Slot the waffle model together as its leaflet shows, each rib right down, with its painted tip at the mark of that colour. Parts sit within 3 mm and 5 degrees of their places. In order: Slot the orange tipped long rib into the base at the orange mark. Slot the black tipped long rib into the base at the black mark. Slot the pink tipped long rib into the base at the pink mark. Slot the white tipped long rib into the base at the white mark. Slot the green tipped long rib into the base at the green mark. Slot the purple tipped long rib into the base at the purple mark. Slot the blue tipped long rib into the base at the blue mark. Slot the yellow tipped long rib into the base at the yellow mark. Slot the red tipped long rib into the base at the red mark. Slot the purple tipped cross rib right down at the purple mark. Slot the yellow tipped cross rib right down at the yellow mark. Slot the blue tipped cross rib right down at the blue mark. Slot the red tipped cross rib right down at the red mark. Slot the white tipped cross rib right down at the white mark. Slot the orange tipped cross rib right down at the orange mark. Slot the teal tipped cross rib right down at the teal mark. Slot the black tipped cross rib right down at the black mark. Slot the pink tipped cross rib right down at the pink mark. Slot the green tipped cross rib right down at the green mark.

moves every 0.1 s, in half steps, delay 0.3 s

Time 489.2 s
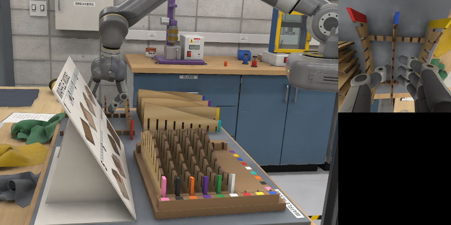C516 R452587569490598515402492481016t500479676i530519678m500519678r470519678e540468585

R500528500501500501500
R500522500
R501516499
R500508500
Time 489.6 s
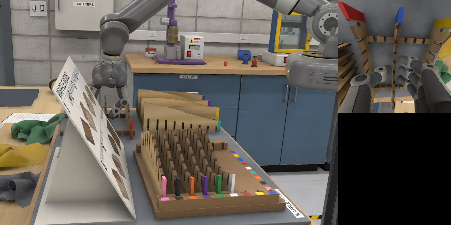C516 R453593569490598515402493481016t500479676i530519678m500519678r470519678e539471585

hold
hold
Rt500504500i500496500m500496500r500496500
Rt500505500i500495500m500495500r500495500
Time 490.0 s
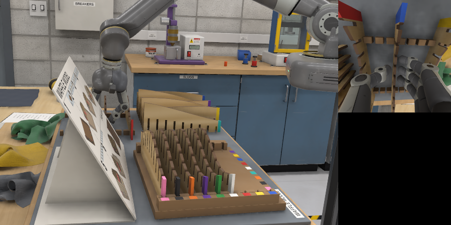C516 R453596569489598515402492481016t500479676i530519678m500519678r470519678e538473585

Rt500505500i500495500r500495500
Rt500505500i500495500m500495500r500495500
Rt500505500i500495500m500495500r500495500
Rt500505500i500495500m500495500r500495500
Rt500500499i500499500m500498500r500498500
Rt500510495i500495497m500495497r500495497
